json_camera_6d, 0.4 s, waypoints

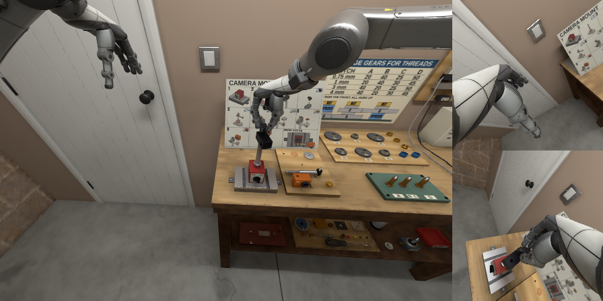R 108 -72 474, 0 76 65, -62 -51 60, 18, tips 16 35 135, 26 66 136, 7 73 135, -11 44 71. L -262 -195 437, 0 77 64, -5 64 -77, 104, tips 9 10 133, 25 -112 135, 7 -113 135, -11 -113 131. Base. Camera 485, 0 -77 -64
{"right": {"position": [0.108, -0.072, 0.474], "rotation": [-0.781, 0.406, -0.474, -0.624, -0.505, 0.596], "gripper": 0.018, "thumb": [0.016, 0.035, 0.135], "index": [0.026, 0.066, 0.136], "middle": [0.007, 0.073, 0.135], "ring": [-0.011, 0.044, 0.071]}, "left": {"position": [-0.262, -0.195, 0.437], "rotation": [0.999, 0.035, -0.042, -0.054, 0.639, -0.767], "gripper": 0.104, "thumb": [0.009, 0.010, 0.133], "index": [0.025, -0.112, 0.135], "middle": [0.007, -0.113, 0.135], "ring": [-0.011, -0.113, 0.131]}, "base": [0.000, 0.000, 0.000]}

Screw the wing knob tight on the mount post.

{"right": {"position": [0.108, -0.071, 0.474], "rotation": [-0.904, 0.275, -0.329, -0.429, -0.580, 0.693], "gripper": 0.000, "thumb": [0.018, 0.053, 0.127], "index": [0.024, 0.055, 0.132], "middle": [0.006, 0.061, 0.132], "ring": [-0.011, 0.044, 0.068]}, "left": {"position": [-0.262, -0.195, 0.437], "rotation": [0.999, 0.034, -0.042, -0.054, 0.639, -0.767], "gripper": 0.104, "thumb": [0.009, 0.010, 0.133], "index": [0.025, -0.112, 0.135], "middle": [0.007, -0.113, 0.135], "ring": [-0.011, -0.113, 0.131]}, "base": [0.000, 0.000, 0.000]}
